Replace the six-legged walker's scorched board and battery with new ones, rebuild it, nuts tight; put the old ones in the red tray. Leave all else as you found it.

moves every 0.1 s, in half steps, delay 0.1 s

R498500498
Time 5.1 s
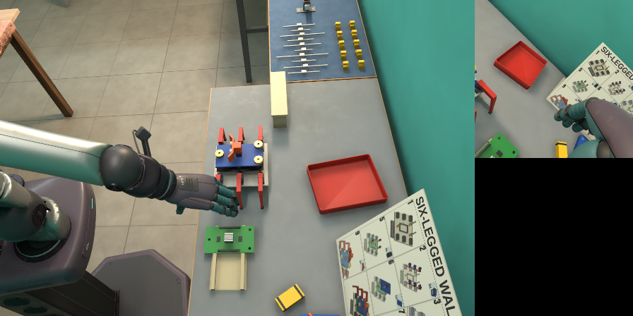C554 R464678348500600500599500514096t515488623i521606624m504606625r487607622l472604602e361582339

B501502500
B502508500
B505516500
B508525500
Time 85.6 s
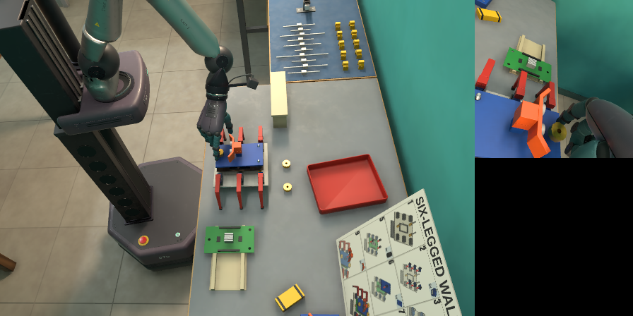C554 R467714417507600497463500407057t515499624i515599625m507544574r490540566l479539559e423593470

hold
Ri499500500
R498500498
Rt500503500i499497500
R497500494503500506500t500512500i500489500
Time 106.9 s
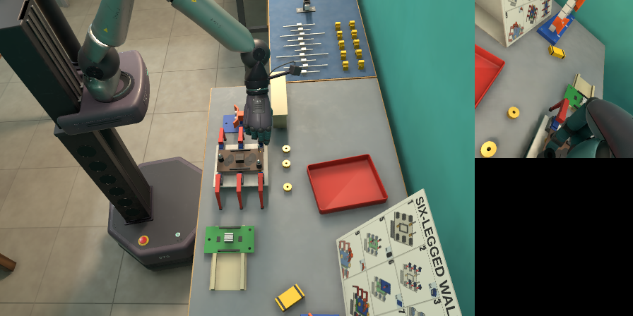C554 R500712417500600500497500400004t515532624i516559626m506544566r490542559l479541553e433600466

R579576506e578576492
R577578506i501494498e573580488
R571580507t500507498i501493498
R557574507t500508498i501492497m500501499r500500499l500500499
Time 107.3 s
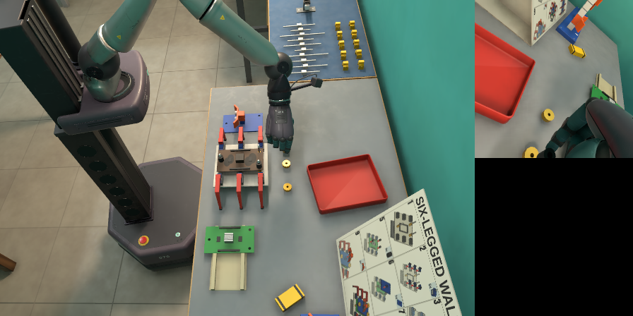C554 R514726418500600500496500400004t515532624i516558626m506544566r490542559l479541553e447613465

R543564506t501509497i502491497m500501498r500501498l500501499
R525550505t501510497i502490497l500501498
R510538503t501507498i501494498m500500498
R502524500t500504499i500495499m500499500l501500500
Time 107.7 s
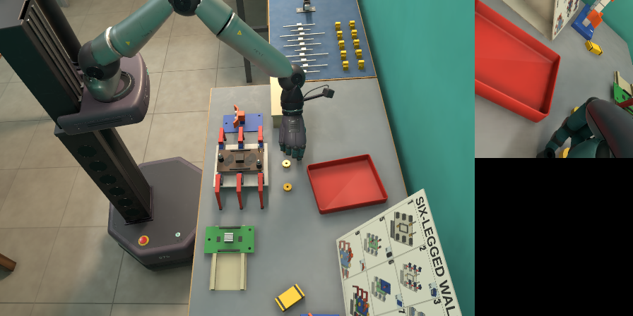C554 R521737419500600500497500400004t515533624i516558626m507545564r490543557l478542552e456625464

Rm500499501r500499501l501499501
Rt501504499m500500502r500499502l501499502
Rt501505499i501494498m500500502
Rt501507498i501493497m500500501
Rt501505498i501495498r500500499
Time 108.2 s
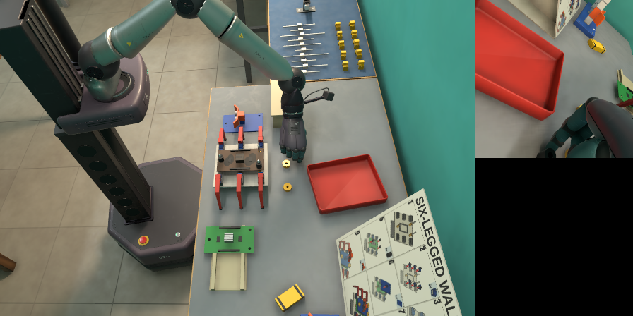C554 R522739419500600500496500400004t515532624i516558626m507544566r490542559l479541553e457627465

Rt500502500i500499500m500500499r500500499
Rt500499500i500502501
Rt500496500i500504500
Rt500494500i499507500r500500501
Rt500493500i499509499m500499503r500500502l500499502
Rt500498500i499506499m500498504l500499504
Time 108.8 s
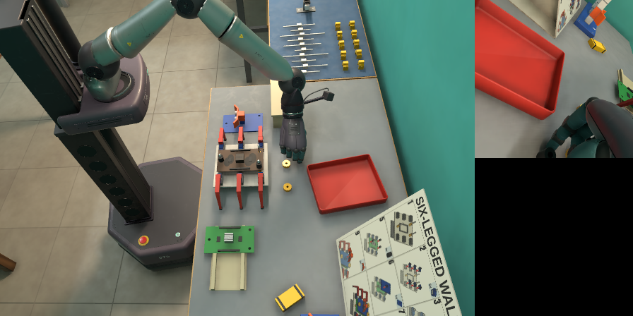C554 R522739419500600500497500400009t515529624i516562626m507544565r490542559l479541553e457627465

Ri500502500m500500507r500500502
R498494500r500500502l500499504
R498478500l500500502
R496458499m499500502r500500502l500500502
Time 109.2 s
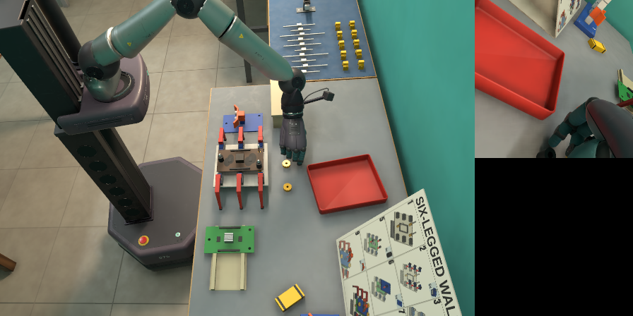C554 R522739419500600500497500400014t515526624i515568626m507543572r490542561l479539557e457627465

R485442490r500500502
R469432480m500500502
R449426468r500500502
R432422460
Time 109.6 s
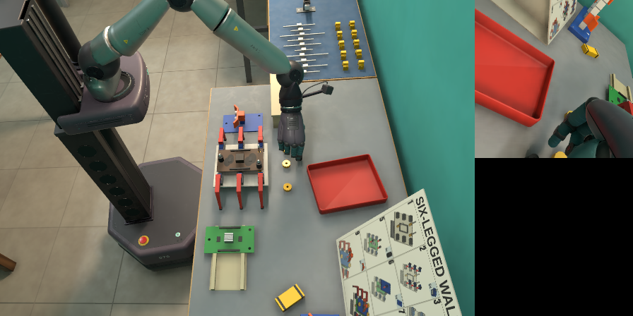C554 R520732418501600500497500400014t515527624i515567626m506543573r490542564l478539559e453620464

R417422454r500499501e433422481
R409426453r500499501
R405436450
R409454451
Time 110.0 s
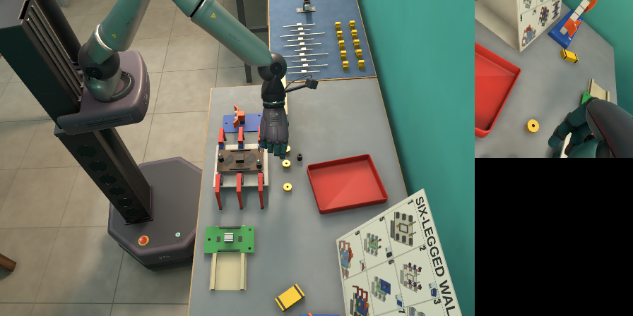C554 R506717410501600500497500400014t515527624i515567626m507543574r490541565l478539559e442607462

R426490459
R448524471
R474546485
R489546493
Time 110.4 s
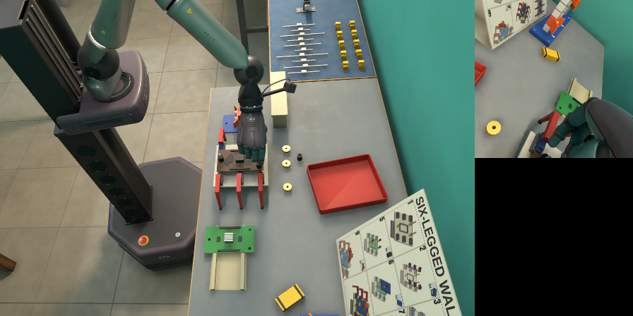C554 R494712403501600500497500400014t515527624i515567626m507543575r490540566l478539559e434600460

R496530499
hold
hold
R498500500
